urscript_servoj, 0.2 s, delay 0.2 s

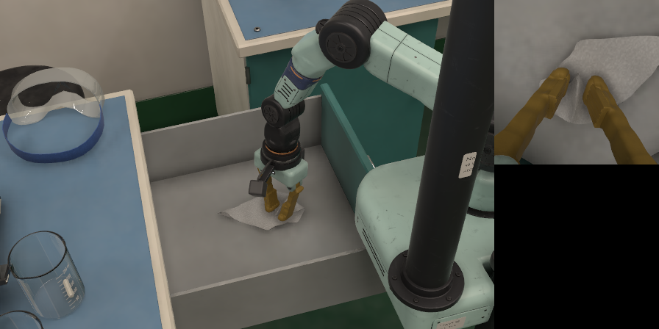R joints -44 61 94 13 25 -91, 279 239 24, -5 9 -100, 85 53 0, 16. Torso joints 580. Camera -449 408 889, 70 -11 -71, -23 -97 -7
servoj([-0.7603, 1.0631, 1.6369, 0.2352, 0.4304, -1.5843])
rq_move(214)
set_torso([0.580])

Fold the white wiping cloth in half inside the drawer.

servoj([-0.7598, 1.0622, 1.6400, 0.2335, 0.4279, -1.5835])
rq_move(179)
